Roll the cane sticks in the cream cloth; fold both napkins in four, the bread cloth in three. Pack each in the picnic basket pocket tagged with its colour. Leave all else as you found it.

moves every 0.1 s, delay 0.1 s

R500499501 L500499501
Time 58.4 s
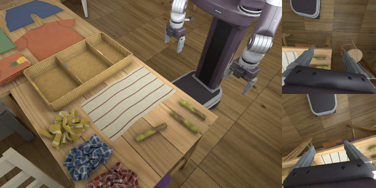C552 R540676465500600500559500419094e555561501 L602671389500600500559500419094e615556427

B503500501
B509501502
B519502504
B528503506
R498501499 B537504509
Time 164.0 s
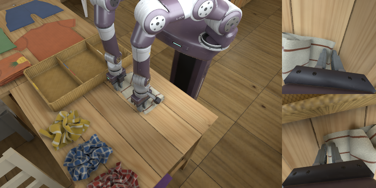C552 R464711418500600500572500570019e465584419 L497711384500600500429500430019e505584387

R502502502 L502502502
R502502502500500500496 L502502502500500500495
L503502502
R502501502500500501497 L502502502500500500497
R502501503 L502502502
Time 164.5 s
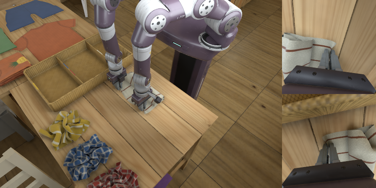C552 R465711419500600500572500570005e465584419 L498711385500600500429500430004e506584388

R502501502500500500495 L502502502500500500495
R503501503 L503502503
R503501503
R503501503 L503502502
L503502502
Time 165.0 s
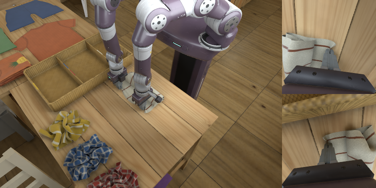C552 R465711419500600500572500570002e466584419 L498711385500600500429500430002e507584389

hold
hold
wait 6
R502500502 L503501501
R502498503 L503499501
R503495503 L504496502
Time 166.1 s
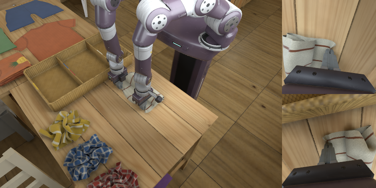C552 R466711420500600500572500570002e466584419 L499711386500600500429500430002e507584389

R503491503499500500500 L504492503
R504488504 L505488504
R505487505 L506487505499501501500
R506487506499500501500 L507487506
R506486506 L508487506500500501500e507488505
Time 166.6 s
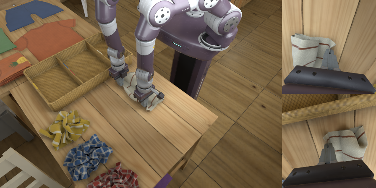C552 R468706422500600499572501570002e467579420 L501706387499600499428499431002e509580391

R507487507498500501500 L508488507500500502500e506488504
R508489507498500501500 L508489508499500503500
R508490507497500502500 L508489509499500504500
R509491508496500503500 L509490509499500504500
R510491509495500503500 L510491508499500504500
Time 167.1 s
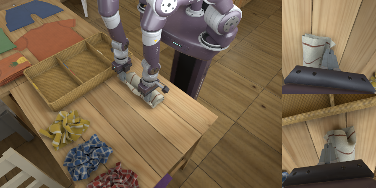C552 R471699425497600494572506569002e469573421 L504700391495600498428494431002e514574395

R510493509495500503500e502499501 L510493508499500505500e497494502
R509495508495500503500 L508495509498500506500
R508497508495500503500 L508497509498501506500
R508498508494499503500 L509498508499501506500
R509499508494499503500 L509499507499500506500
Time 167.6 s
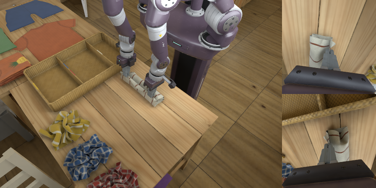C552 R476697430492599485571516569002e471573421 L509697396485599495429485431002e514571397

R508500507494500503500 L508500507499500505500
R507501507495500503500e503511500 L507501506499501505500e499503502
R507501506496499502500 L506501506499501504500
R507501506497499501500 L507501506499501503500
R505500505497500501500 L506501505500500503500
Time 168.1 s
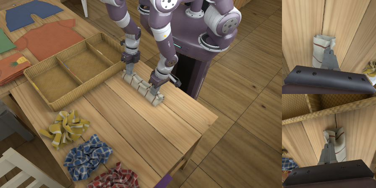C552 R479697433488596476569526568002e472579420 L512697399477597493430478432002e515573399

R504501505 L505502504500500502500
R503501503 L503501503
R503501502 L502500502
hold
L501500501
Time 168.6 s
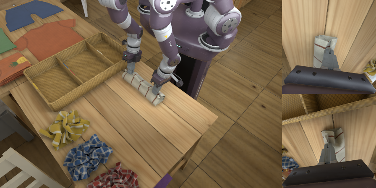C552 R481698435487596474569527567002e472583419 L514698400474596493430477433002e515575400

hold
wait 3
R501500501499500501515 L501499500500500501515
R501500501499500501508 L501499500500500501508
R501499501500500500505 L501500501500500500500
R501499501501500499500 L501499502500500499505
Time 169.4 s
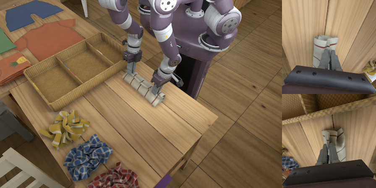C552 R481698435486595473569528567010e473584419 L514698400474596493430476433010e515575400

R503499503503500499500 L503498503500500498500
R505498504504500498500 L505497504501500496500
R507497506505500497507 L506497506502499494505
R507496506506500496500 L507496506502499493500
R505494505507500496508 L507494505502499494500
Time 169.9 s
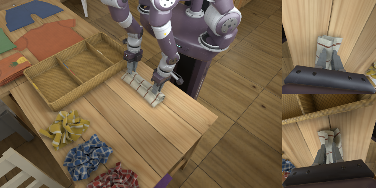C552 R483697437490598480570521568022e474581419 L516697402481598495429483432020e514573402

R503489504506500497500 L506490501502499495500
R502485503505501497510 L507486497501499495508
R502484501505501498500 L507484493501500495500
R502485498505500498509 L506485490501500495500
R505490493504500498500 L503488482500500497500
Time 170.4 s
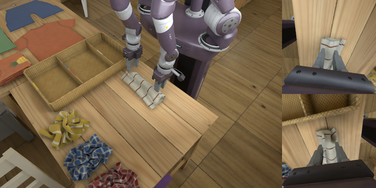C552 R484691438495599490571510569049e476570421 L519691401490599497429491431028e517566401

R508496488502500498509 L502492474499500498500
R511499485502500498500 L502495469499500498500
R512500483502500498509 L501497466500499497500
R512500483502501499500 L501497466
R512500484502501499509 L501496466500500498500
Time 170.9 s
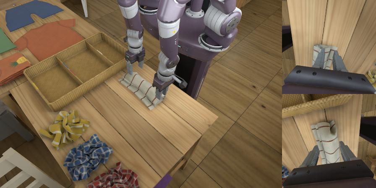C552 R489689430498600495572505570067e485564420 L520688386495600498429495430028e524561389

R512500484 L501496467
R511500484501500499510 L501496467500500498500
R511500484501500499500e507499499 L499496466500500498500e503499476
R511501485502500499504e515500507 L498497467500500498500e497498472
R509501487 L499497472500500498500
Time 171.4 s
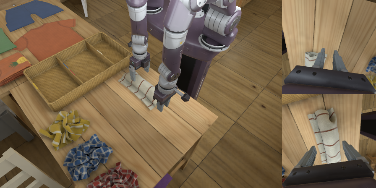C552 R495689422500600498572501569090e494563418 L521686368498600499428498430028e528559376

R506499491 L500497480
R504498495 L499496488
L499498496500500500500
hold
hold
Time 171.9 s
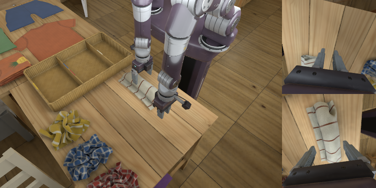C552 R498690418500600499572501569090e498563420 L521685360500600499428500430028e529559369

hold
hold
hold
R500500502
hold
hold
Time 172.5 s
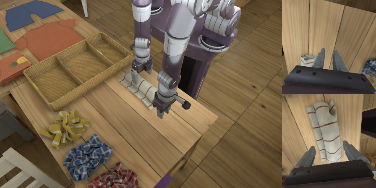C552 R497690418500600499572501569090e498563420 L521685360500600499428499430028e529559369

R501503502
R502507504500501500492
R504513505
R505516506500500500500
R504516505
